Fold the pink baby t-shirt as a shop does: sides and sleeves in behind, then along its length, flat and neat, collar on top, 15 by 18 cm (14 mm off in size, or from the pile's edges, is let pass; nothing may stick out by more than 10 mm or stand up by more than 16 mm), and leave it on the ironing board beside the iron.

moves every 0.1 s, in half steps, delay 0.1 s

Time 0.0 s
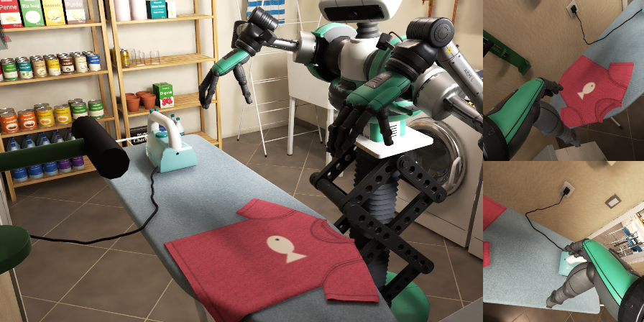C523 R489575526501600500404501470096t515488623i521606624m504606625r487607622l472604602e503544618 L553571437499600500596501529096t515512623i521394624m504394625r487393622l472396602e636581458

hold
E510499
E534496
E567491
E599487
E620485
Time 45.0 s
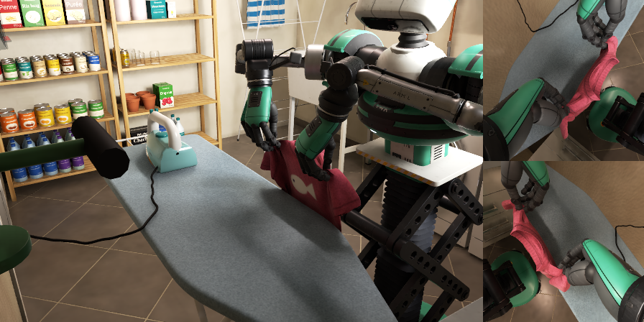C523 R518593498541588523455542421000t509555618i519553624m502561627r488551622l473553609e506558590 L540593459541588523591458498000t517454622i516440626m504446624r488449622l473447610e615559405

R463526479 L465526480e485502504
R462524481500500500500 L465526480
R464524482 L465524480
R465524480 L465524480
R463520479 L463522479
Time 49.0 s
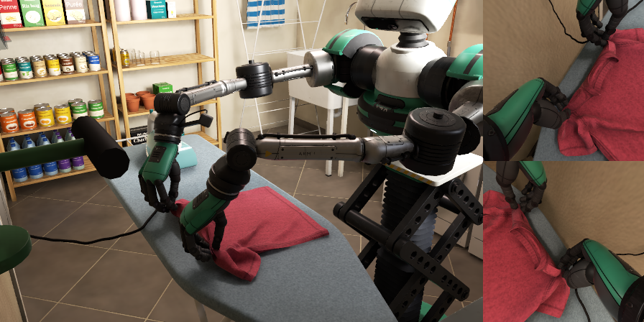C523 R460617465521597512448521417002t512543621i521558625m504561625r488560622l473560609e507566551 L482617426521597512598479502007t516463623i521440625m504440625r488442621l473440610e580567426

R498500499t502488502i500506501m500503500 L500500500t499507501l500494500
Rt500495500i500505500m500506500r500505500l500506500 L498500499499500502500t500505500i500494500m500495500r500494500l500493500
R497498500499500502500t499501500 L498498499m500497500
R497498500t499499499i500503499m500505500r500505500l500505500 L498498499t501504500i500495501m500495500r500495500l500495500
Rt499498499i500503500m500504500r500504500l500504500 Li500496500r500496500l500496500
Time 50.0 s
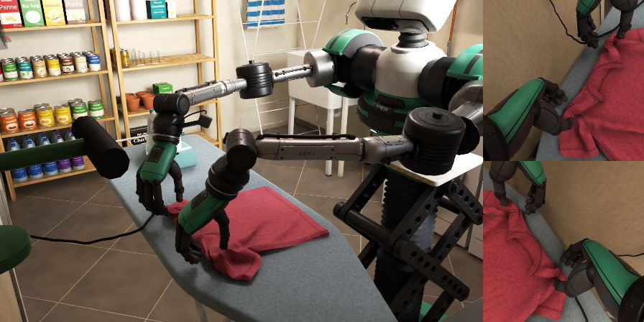C523 R459617464519598511448519417037t515521624i521573625m504573625r488574622l472576609e507566551 L481617425519598511598481502037t515479625i521427625m504427626r488426622l472425610e579567426

R497494500499500502500t500497500m500503500r500503500l500503500 L498494499498500503500t500503500m500497500r500498500l500497500
R498492499498500503500 L498490496498500503500i500499500
R498486499497500505500t500498500i500501500 L498488496497502505500t500502500i500498500r500498500l500498500
R497482500495498507500 L500482497497502505500
R497476500495498507500t500498500i500502500m500501500r500501500l500501500e495486514 L500478497498502506500t500502500m500499500r500498500l500499500e511486488
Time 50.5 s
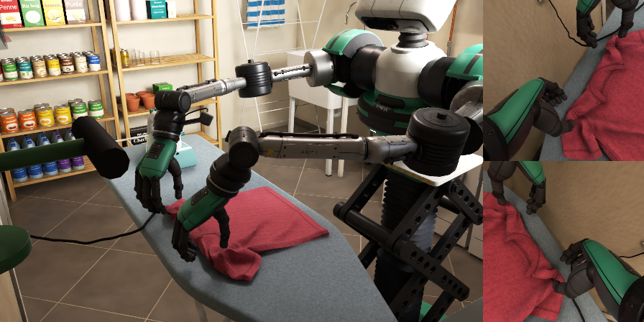C523 R458615464516598508448516416044t515518624i521576625m504576625r488577622l472579609e507566552 L480615424515598508599484501044t515483625i521424625m504424626r488423622l472421610e581567425

R497474500495498507500 L500474497497502508500
R499474502495496507500 L500472497497504508500
R498474503495496507500 L501474498497504508500
R499474504497498505500 L502474497495502507500
R501474506498498506500 L505474496497502505500
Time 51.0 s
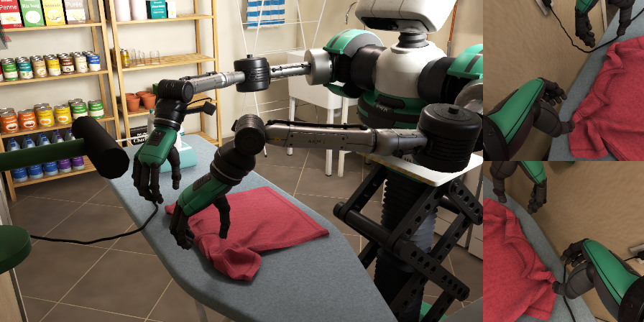C523 R457608464509599505449509414046t515516624i521577625m504577625r488578622l472580609e505563557 L480608423509599505600491499046t515484625i521423625m504423626r488422622l472420610e583564422

R503474510498496506500 L510474497498504506500
R504474512497496505500 L513474495498504506500
R506472516497496505500 L516472494497504505500
R507472517498494503500 L520472497498506503500
R507472522498494503500 L522472496499506504500
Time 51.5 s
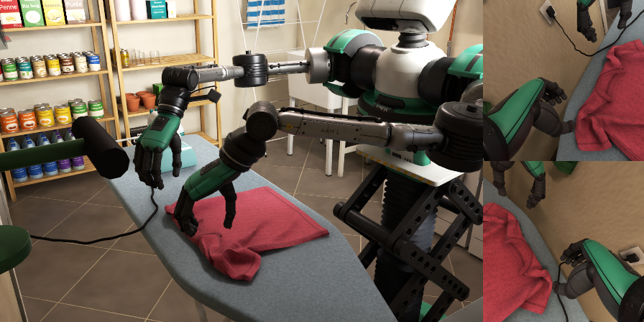C523 R457601467504600502452504412046t515516624i521577625m504577625r488578622l472580609e504561562 L483601422504600502600496496046t515484625i521423625m504423626r488422622l472420610e588562418

R509470526497496505500 L523470495499504504500
R510470527497496505500 L526470494498504503500
R512470528498494503500 L530470496498506503500
R509476521499494502500 L524476497498506503500
L511486498
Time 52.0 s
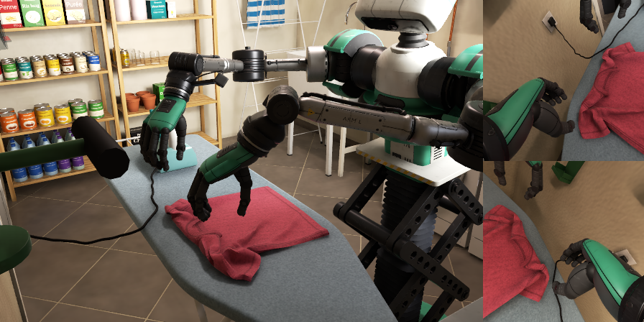C523 R459593474500600499456500410046t515516624i521577625m504577625r488578622l472580609e503560572 L490593420500600500600500491046t515484625i521423625m504423626r488422622l472420610e596561413

R500498503
hold
hold
R510504497492508504500e501498520 L501504516503492510500
R521508495481514509500 L502508531503486520500
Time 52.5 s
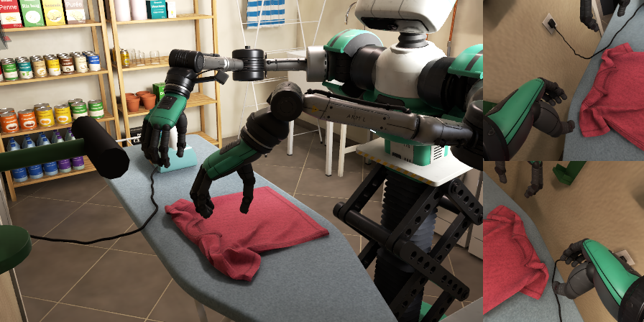C523 R459593474500600499456499410046t515516624i521577625m504577625r488578622l472580609e503559573 L490592421499600500600501491046t515484625i521423625m504423626r488422622l472420610e597560412

R525510496479514509500 L503510537504486522500e536512484
R523512495477514508500 L501510537505486523500e532508486
R520516492478514507500 L500512534505486523500e527514490
R519518491479512505500 L500516532505488521500e522522493
R517514493482510504500 L499514529506490519500e515520496
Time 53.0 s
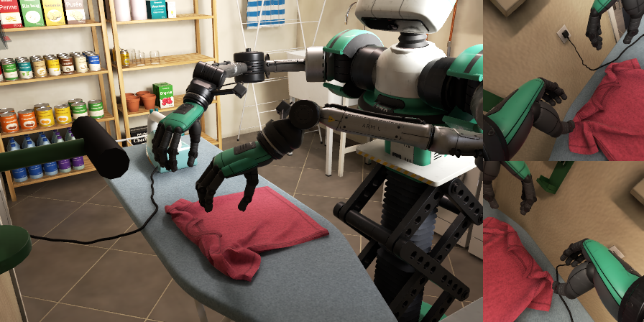C523 R465596472491598480445478419046t515516624i521577625m504577625r488578622l472580609e504563583 L489595430478597502597522505046t515484625i521423625m504423626r488422622l472420610e605564409

R516518494482508504500 L499516529507492517500e512518496
R515518493482508504500 L498516528506492516500
R513518495483508503500 L497518525506492516500
R512518494486506502500 L497518522505492513500
R509520494486506502500 L496520519505494513500
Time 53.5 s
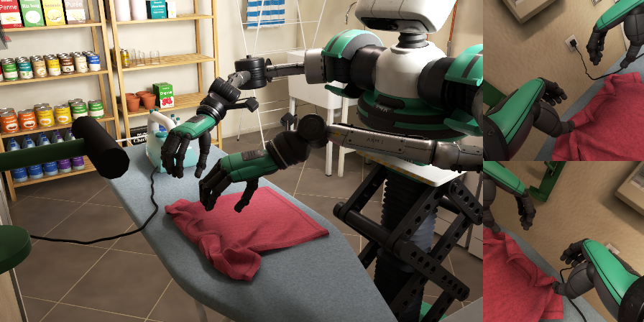C523 R468601470485593465440464429046t515516624i521577625m504577625r488578622l472580609e506568588 L488600437462593505592537514046t515484625i521423625m504423626r488422622l472420610e609569408

R508520496488506504500 L497520518505496513500
R508520496489504502500 L497520518505496511500
R506520495489504502500 L498518513504496508500
R505522496492504501500 L498520513503496507500
R505522496494502501500 L497520510503498507500
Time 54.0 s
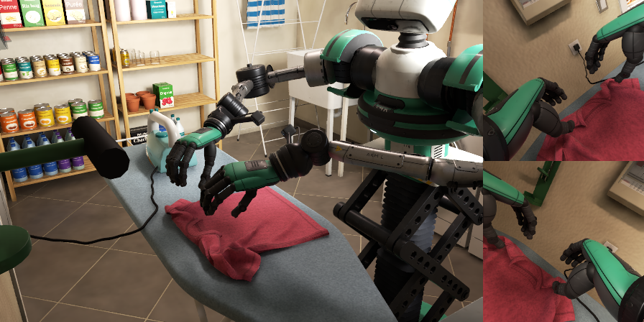C523 R470606468481588456438455436046t515516624i521577625m504577625r488578622l472580609e507575590 L487605441453588507587545520046t515484625i521423625m504423626r488422622l472420610e609576409

R505520496494502501500 L500520507503498507500
R504520498 L499520504
R503522500497500500500 L500522503
R498526499 L497526500
R496530499e502508497 L497530500
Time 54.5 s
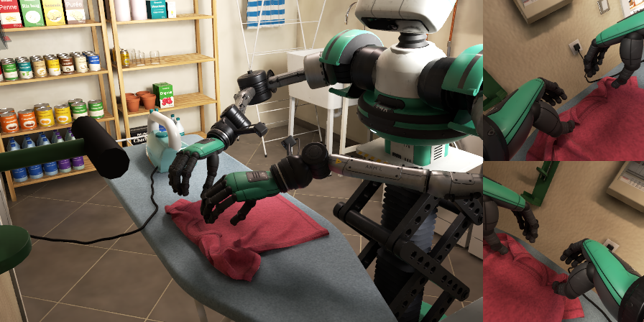C523 R471612467480586453437452438046t515516624i521577625m504577625r488578622l472580609e508580590 L486611443450586508585547522046t515484625i521423625m504423626r488422622l472420610e610581410

R494532498 L497532498
R493532495 L493532495
R493526495 L493526495
R491516496 L492518494
R489508495 L489508495e492498501
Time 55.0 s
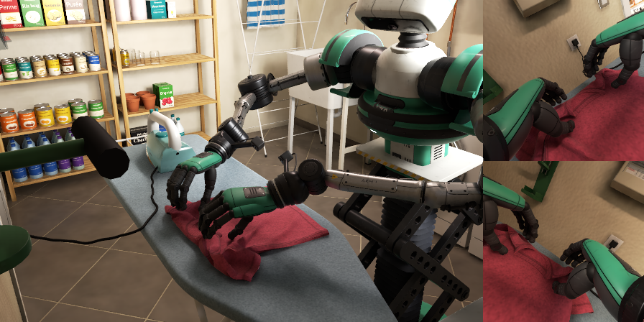C523 R469620466480586453437452438046t515516624i521577625m504577625r488578622l472580609e509583589 L484619442450586508585547522046t515484625i521423625m504423626r488422622l472420610e609585412

R487502494 L487502494e489494502
R484500491 L483500490e488494504
R481498489 L479500488e487496505
R478498487 L479500488e485498504
R476498488 L479500488e485498504
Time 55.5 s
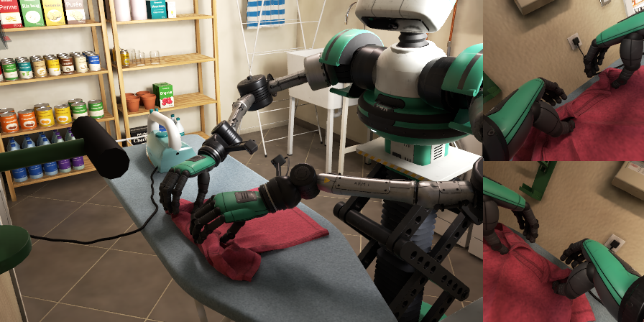C523 R465620464480586453437452438046t515516624i521577625m504577625r488578622l472580609e509583586 L480619440450586508585547522046t515484625i521423625m504423626r488422622l472420610e606584413

R486500492 L487500491t500499500e490498503
L495498497e497498500
hold
hold
hold
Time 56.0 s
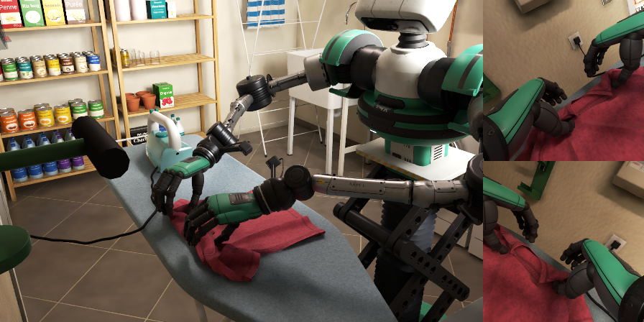C523 R463620462480586453437452438046t515516624i521577625m504577625r488578622l472580609e508583583 L478619438450586508585547522046t515484625i521423625m504423626r488422622l472420610e604584413

hold
R498500499 L497498500
R497500498 L494496501499500502500
R497498498 L493494500t500501500
R495498497 L493494500
R493498495 L490494497
R492498494 L487494494
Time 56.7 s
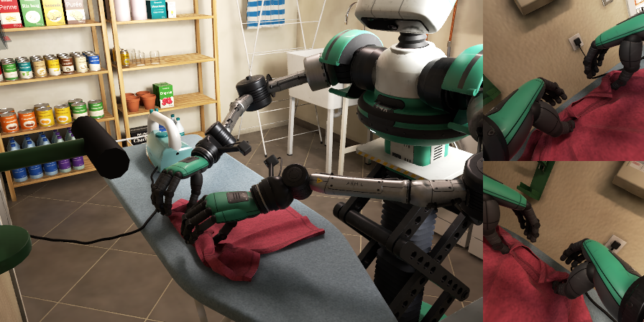C523 R462620462480586453437452438046t515516624i521577625m504577625r488578622l472580609e508583582 L476618438450586507585548521046t515484625i521423625m504423626r488422622l472420610e603583414

R490496493 L484492491
R490494493 L483492490
R492490494 L484490491
R493486493 L487484491
R493482493 L489482492
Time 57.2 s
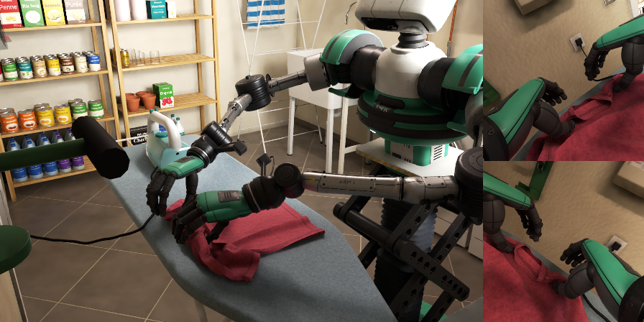C523 R459619460480586453437452438046t515516624i521577625m504577625r488578622l472580609e507582580 L472617436450586507585548522047t515484625i521423625m504423626r488422622l472420610e599582415

R492482494 L489484492
R489482495 L487484491
R487482494 L485486490
R486486492 L484490488
R484490491 L484492488
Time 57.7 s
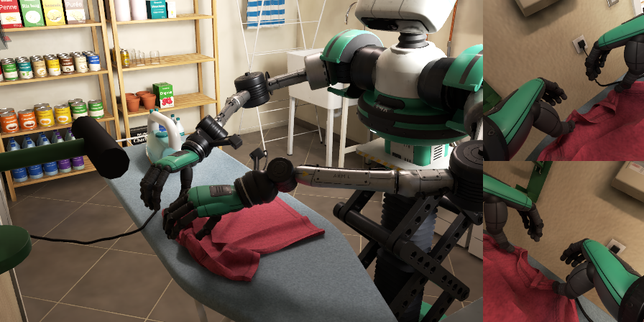C523 R456615458480586453437452438046t515516624i521577625m504577625r488578622l472580609e506579578 L469612434450586507585548521047t515484625i521423625m504423626r488422622l472420610e597579415

R483492490 L484496488
R480496491e497486483 L482498487
R475498490 L480500486
R476500488 L480502486
R476506488 L480508486
